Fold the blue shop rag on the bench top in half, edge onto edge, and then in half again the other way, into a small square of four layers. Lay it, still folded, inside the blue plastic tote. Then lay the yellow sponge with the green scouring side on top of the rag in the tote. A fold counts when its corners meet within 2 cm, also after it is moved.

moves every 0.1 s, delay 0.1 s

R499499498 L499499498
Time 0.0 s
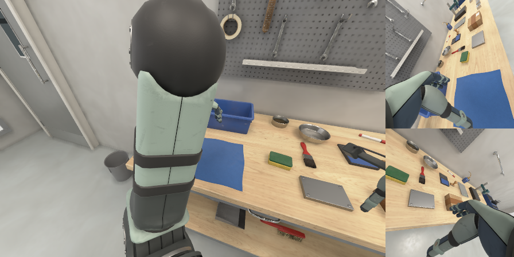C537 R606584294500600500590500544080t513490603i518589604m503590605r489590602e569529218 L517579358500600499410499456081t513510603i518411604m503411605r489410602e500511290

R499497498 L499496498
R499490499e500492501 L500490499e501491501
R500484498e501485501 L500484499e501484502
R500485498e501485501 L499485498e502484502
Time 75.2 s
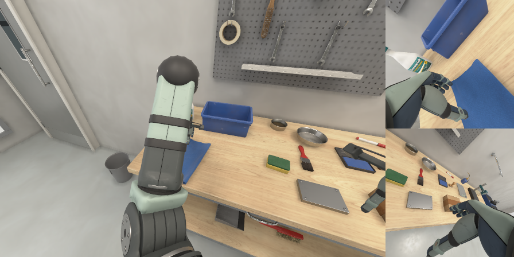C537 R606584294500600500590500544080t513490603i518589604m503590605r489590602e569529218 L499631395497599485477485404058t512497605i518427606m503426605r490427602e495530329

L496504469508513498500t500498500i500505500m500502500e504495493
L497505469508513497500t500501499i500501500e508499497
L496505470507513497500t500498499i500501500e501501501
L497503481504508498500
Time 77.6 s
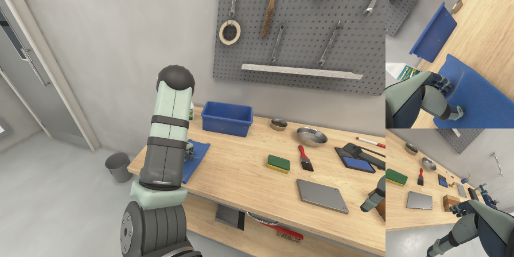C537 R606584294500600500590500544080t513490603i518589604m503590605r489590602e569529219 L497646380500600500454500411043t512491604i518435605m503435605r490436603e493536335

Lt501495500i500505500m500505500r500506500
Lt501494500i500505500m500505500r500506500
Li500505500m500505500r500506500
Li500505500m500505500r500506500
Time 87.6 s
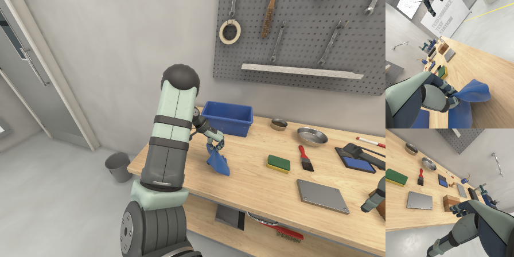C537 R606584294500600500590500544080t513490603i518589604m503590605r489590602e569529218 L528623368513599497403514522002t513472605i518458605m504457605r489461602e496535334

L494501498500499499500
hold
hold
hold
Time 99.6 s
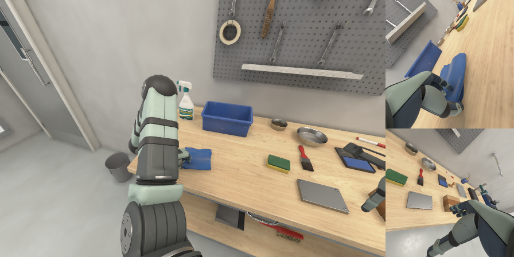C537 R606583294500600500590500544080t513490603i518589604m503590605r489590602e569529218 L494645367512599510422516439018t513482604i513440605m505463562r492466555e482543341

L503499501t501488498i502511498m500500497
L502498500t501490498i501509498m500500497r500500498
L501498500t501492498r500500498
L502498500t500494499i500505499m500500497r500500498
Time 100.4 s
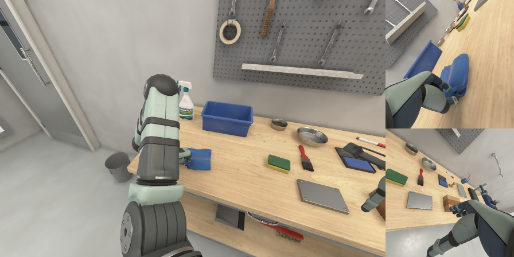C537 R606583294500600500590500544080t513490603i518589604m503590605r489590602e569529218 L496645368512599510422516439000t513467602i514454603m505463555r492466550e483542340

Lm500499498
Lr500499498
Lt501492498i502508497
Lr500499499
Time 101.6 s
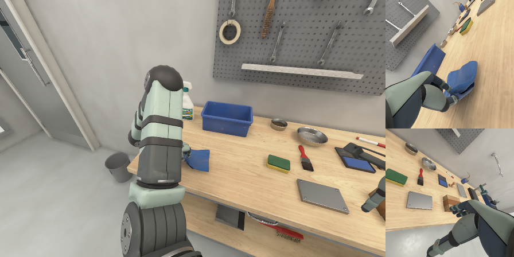C537 R606583294500600500590500544080t513490603i518589604m503590605r489590602e569529218 L495636368512599510422516439000t513467603i514454604m505462552r492464547e486536336

hold
hold
hold
hold
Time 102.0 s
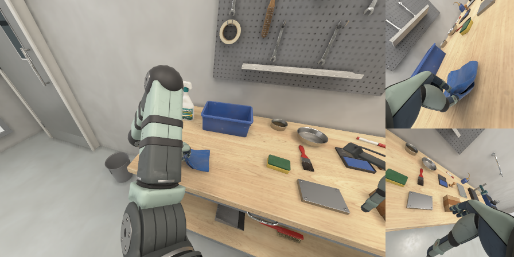C537 R606583294500600500590500544080t513490603i518589604m503590605r489590602e569529218 L495636367512599510422516439000t513467603i514454604m505462552r492464547e486536336

hold
hold
Le496499500
L499499498e490496498
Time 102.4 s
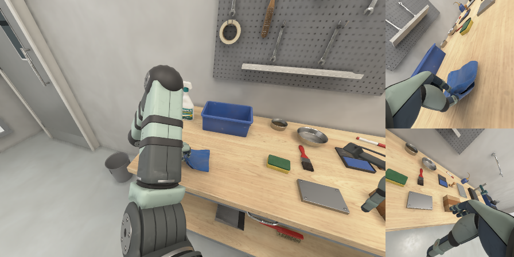C537 R606583294500600500590500544080t513490603i518589604m503590605r489590602e569529218 L495636367512599510422516439000t513467603i514454604m505462552r492464547e486536336

Le487495496
L500498499e489494494
L505486501499499502500e514489489
L511472504497498504500e538482482
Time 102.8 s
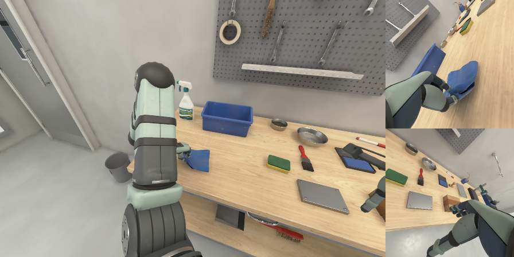C537 R606584294500600500590500544080t513490603i518589604m503590605r489590602e569529218 L495636368512599510422516439000t513467603i514454604m505462552r492464547e481534334

L515466504496497505500e541480475
L516465505496496505500
L516465506495495505500
L516465508494493506500
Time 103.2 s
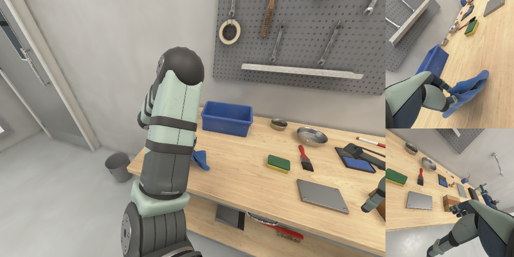C537 R606584294500600500590500544080t513490603i518589604m503590605r489590602e568529218 L501622370504600504425505434000t513467603i514454604m505462552r492464547e497525323

L519466509493490506500
L523467510492487507500
L524469507491486507500
L524473503491486507500
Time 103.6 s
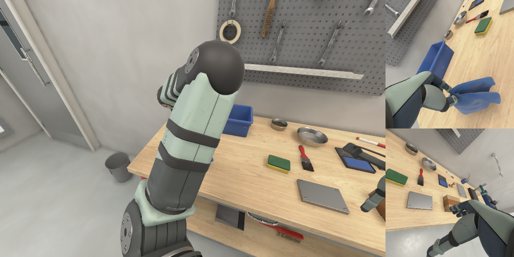C537 R606584294500600500590500544080t513490603i518589604m503590605r489590602e569529218 L510607374493599492436489424000t513467603i514454604m505462552r492464547e512521310

L520479498493485505500
L515486493495484502500
L512491488495483500500
L512494486495483500500
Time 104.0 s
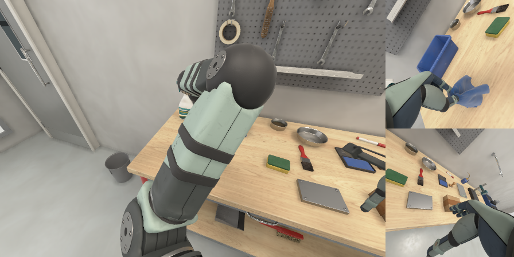C537 R606584294500600500590500544080t513490603i518589604m503590605r489590602e568529218 L518600373491597479457477413000t513467603i514454604m505462552r492464547e519521301

L512497484496483500500
L512498482496483500500
L512498481496483500500
L512498482496482500500
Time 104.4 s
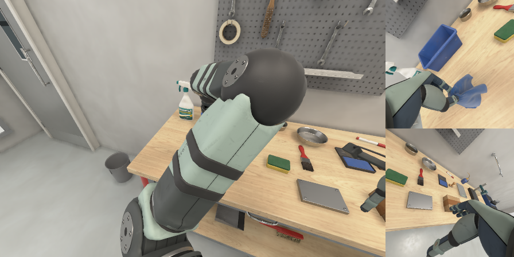C537 R606584294500600500590500544080t513490603i518589604m503590605r489590602e568529218 L523599367496596472478472407000t513467603i514454604m505462552r492464547e523521293

L512498481496482500500
L512498481496483500500
L512498481495483499500
L512498481495483499500
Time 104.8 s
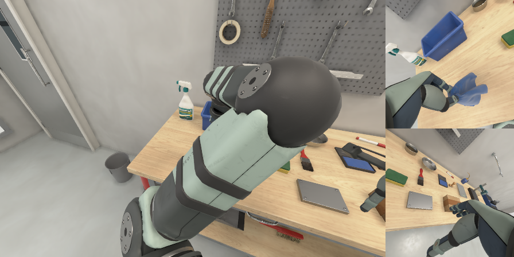C537 R606584294500600500590500544080t513490603i518589604m503590605r489590602e568529218 L530598358505594465506465406000t513467603i514454604m505462552r492464547e526522286

L511498481496483500500
L511498481496483500500e497498490
L512498481495482500500e492494492
L511498482496483500500e492495494
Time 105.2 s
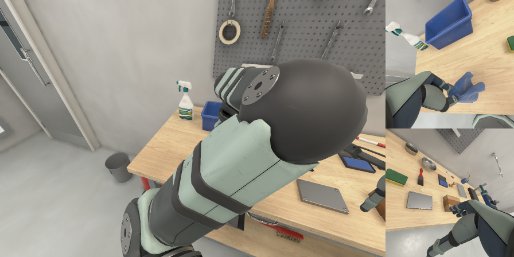C537 R606584294500600500590500544080t513490603i518589604m503590605r489590602e568529218 L536597350515591462530459414000t512467603i514454604m505462552r492464547e526521280

L507498488498490500500
L502499495499496500500
hold
hold
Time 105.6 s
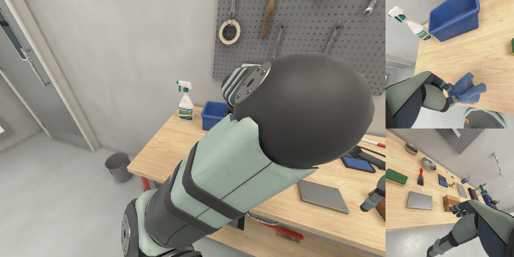C537 R606584294500600500590500544080t513490603i518589604m503590605r489590602e568529218 L538597347520590461541457420000t512467603i514454604m505462552r492464547e524520278

hold
hold
hold
hold
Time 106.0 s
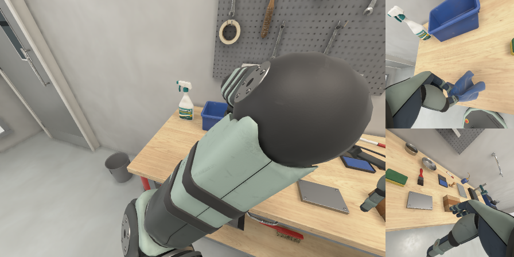C537 R606584294500600500590500544080t513490603i518589604m503590605r489590602e568529218 L538597347520590461541456420000t512467603i514454604m505462552r492464547e524520278

hold
hold
hold
hold
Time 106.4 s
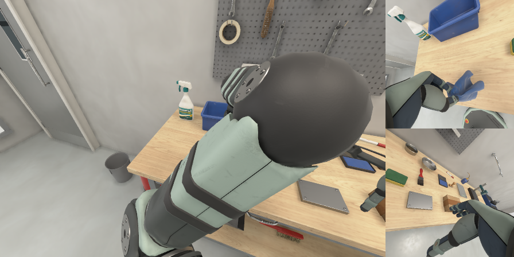C537 R606584294500600500590500544080t513490603i518589604m503590605r489590602e568529218 L538597347520590461541456420000t512467603i514454604m505462552r492464547e524520278

hold
hold
hold
hold
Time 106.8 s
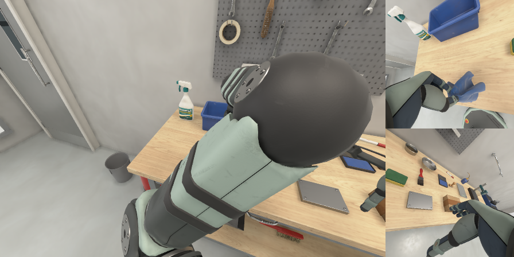C537 R606584294500600500590500544080t513490603i518589604m503590605r489590602e568529218 L538597347520590461541456420000t512467603i514454604m505462552r492464547e524520278

hold
hold
hold
hold
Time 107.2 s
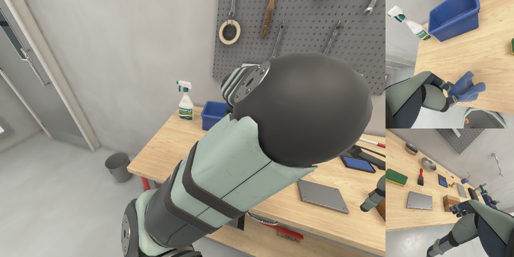C537 R606584294500600500590500544080t513490603i518589604m503590605r489590602e568529218 L538597347520590461541456420000t512467603i514454604m505462552r492464547e524520278

hold
hold
hold
hold
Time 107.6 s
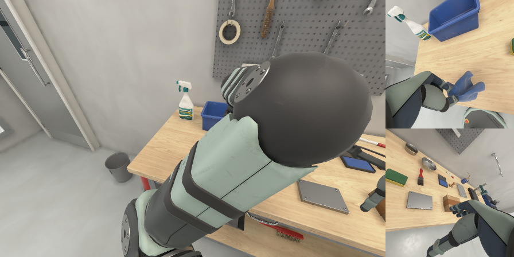C537 R606584294500600500590500544080t513490603i518589604m503590605r489590602e568529218 L538597347520590461541456420000t512467603i514454604m505462552r492464547e524520278

hold
hold
hold
hold
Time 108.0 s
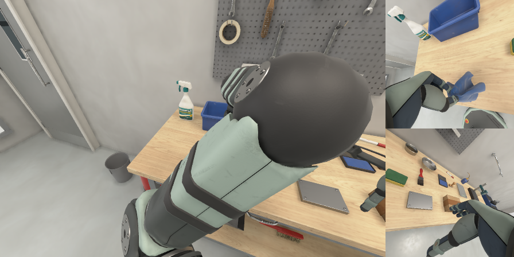C537 R606584294500600500590500544080t513490603i518589604m503590605r489590602e568529218 L538597347520590461541456420000t512467603i514454604m505462552r492464547e524520278

hold
hold
hold
R498504499504493498500
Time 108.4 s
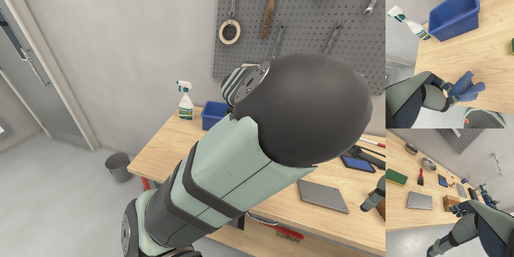C537 R606584294500600500590500544080t513490603i518589604m503590605r489590602e568529218 L538597347520590461541456420000t512467603i514454604m505462552r492464547e524520278

R495509500509487496500
R494510500511485495500
R495510500510485495500
R494510501510485496500
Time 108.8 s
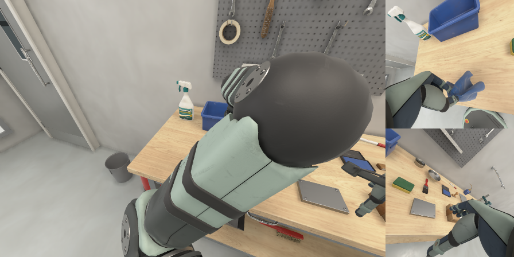C537 R604587295504599511582490557080t513490603i518589604m503590605r489590602e575529209 L538597347520590461541456420000t512467603i514454604m505462552r492464547e524520278

R493510502510484496500
R494511501510484496500
R495511501511485495500
R495511501511485495500
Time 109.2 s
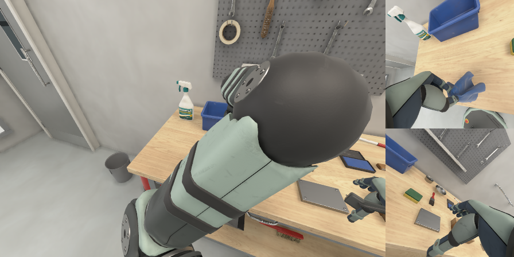C537 R602592297506596529563474573080t513490603i518589604m503590605r489590602e584533199 L538597347520590461541456420000t512467603i514454604m505462552r492464547e524520278

R494510501510484496500
R494510501510484496500
R495511502510485495500
R495511502511485495500
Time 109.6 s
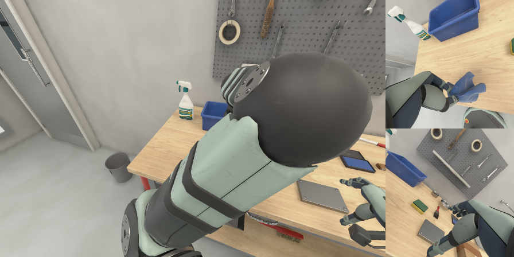C537 R600597299504589545542458580080t513490603i518589604m503590605r489590602e593541191 L538597347520590461541456420000t512467603i514454604m505462552r492464547e524520278

R495510502511484496500
R495510502511484496500
R495510502510485495500
R495510502510485495500
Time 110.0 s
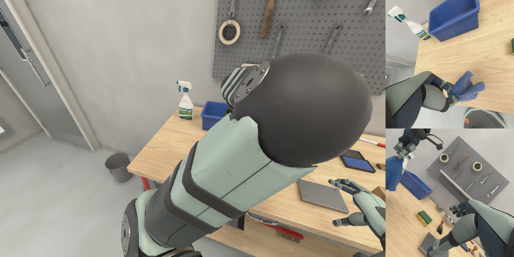C537 R598602300498581559521443580080t513490603i518589604m503590605r489590602e599553185 L538597347520590461541456420000t512467603i514454604m505462552r492464547e523520278

R495510503511484496500
R495510503511484496500
R495511502510485495500e507530504
R495511502510485495500e506530508
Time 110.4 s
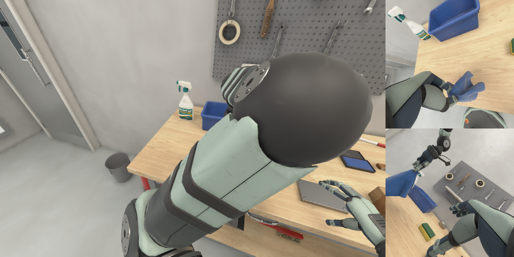C537 R596606302489572569498431572080t513490603i518589604m503590605r489590602e603565185 L538597347520590461541456420000t512467603i514454604m505462552r492464547e523520278

R495510502510485496500
R496506501506491497500
R498502500502497499500
hold
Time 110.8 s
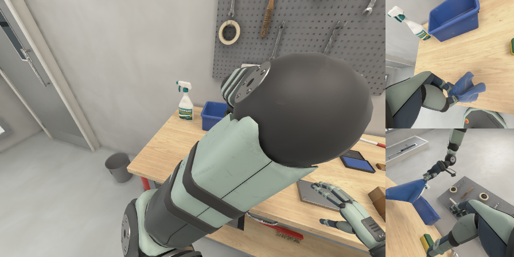C537 R594610303480564574483423562080t513490603i518589604m503590605r489590602e605575187 L538597347520590461541456420000t512467603i514454604m505462552r492464547e523520278

hold
hold
hold
R499499500
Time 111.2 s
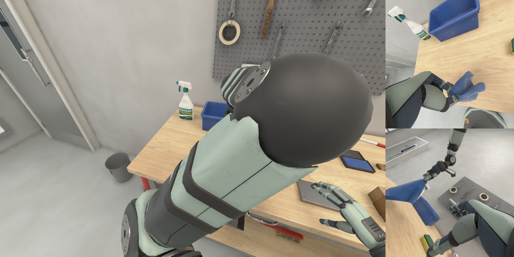C537 R594610303480564574483423562080t513490603i518589604m503590605r489590602e605575187 L538597347520590461541456420000t512467603i514454604m505462552r492464547e524520278

hold
hold
hold
hold
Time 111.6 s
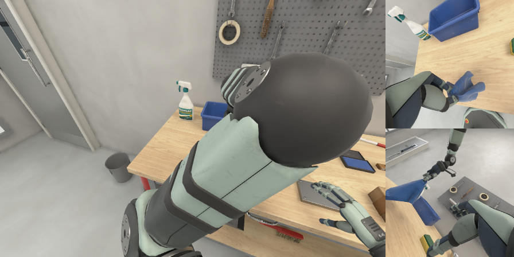C537 R594610303480564574483423562080t513490603i518589604m503590605r489590602e605575187 L538597347520590461541456420000t512467603i514454604m505462552r492464547e524520278

R499499499
hold
hold
hold
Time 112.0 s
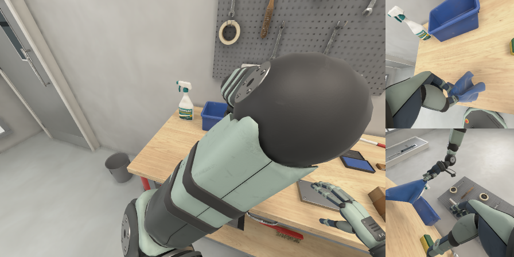C537 R594610303480564574483423562080t513490603i518589604m503590605r489590602e605575187 L538597347520590461541456420000t512467603i514454604m505462552r492464547e524520278

hold
hold
hold
hold
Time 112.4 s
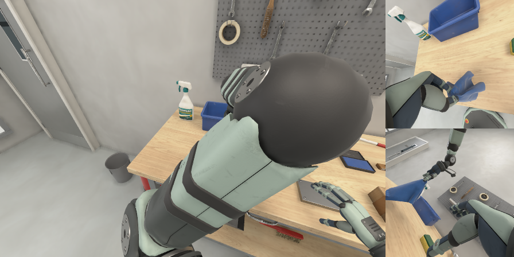C537 R594610303480564574483423562080t513490603i518589604m503590605r489590602e605575187 L538597347520590461541456420000t512467603i514454604m505462552r492464547e524520278

L498507509500496499500
L496514518499491499500
L495516523499489499500
L495516525499489499500
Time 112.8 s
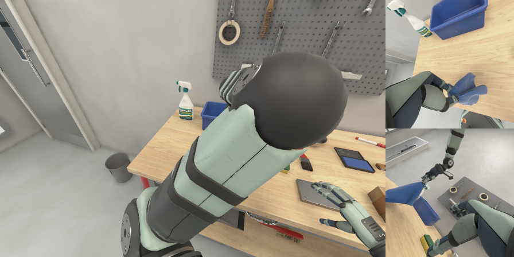C537 R594610303480564574483423562080t513490603i518589604m503590605r489590602e605575188 L538601352524589462547455424000t512467603i514454604m505463552r492464547e524520283

L495514525499489499500
L495512524499490499500
L495510524500491499500
L495510524500491500500
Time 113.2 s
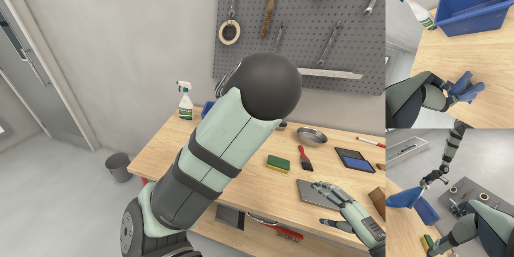C537 R594610303480564574483423562080t513490603i518589604m503590605r489590602e605575187 L536608363531588465558453433000t512467603i514454604m505463552r492464547e524523296

L495510525500492500500
L495510524500493500500
L497506514500495500500
hold
